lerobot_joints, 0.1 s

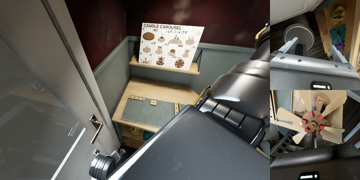R joints -10 117 -104 105 20 15 -73, -16 -698 199, -4 3 -100, -33 -94 -1, 11. L joints -5 5 -55 122 0 -100 60, 253 -18 60, 13 -22 -97, 7 -97 23, 110. Torso joints 903. Base. Head -38 47. Camera 113 -49 749, 54 -42 -73, -62 -79 0
{"right_j1.pos": -9.7, "right_j2.pos": 117.3, "right_j3.pos": -104.0, "right_j4.pos": 105.0, "right_j5.pos": 20.4, "right_j6.pos": 14.8, "right_j7.pos": -72.7, "right_grip.pos": 10, "left_j1.pos": -4.7, "left_j2.pos": 5.1, "left_j3.pos": -55.2, "left_j4.pos": 121.8, "left_j5.pos": 0.3, "left_j6.pos": -100.1, "left_j7.pos": 60.1, "left_grip.pos": 100, "t1.pos": 902.7, "forward.pos": 0.0, "left.pos": 0.0, "turn_left.pos": 0.0, "pan.pos": -38.1, "tilt.pos": 46.6}

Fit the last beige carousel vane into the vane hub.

{"right_j1.pos": -10.1, "right_j2.pos": 117.3, "right_j3.pos": -103.4, "right_j4.pos": 105.0, "right_j5.pos": 19.8, "right_j6.pos": 14.6, "right_j7.pos": -72.6, "right_grip.pos": 0, "left_j1.pos": -4.7, "left_j2.pos": 5.1, "left_j3.pos": -55.2, "left_j4.pos": 121.8, "left_j5.pos": 0.4, "left_j6.pos": -100.1, "left_j7.pos": 60.0, "left_grip.pos": 100, "t1.pos": 902.7, "forward.pos": -0.1, "left.pos": -0.1, "turn_left.pos": 0.0, "pan.pos": -38.1, "tilt.pos": 46.6}
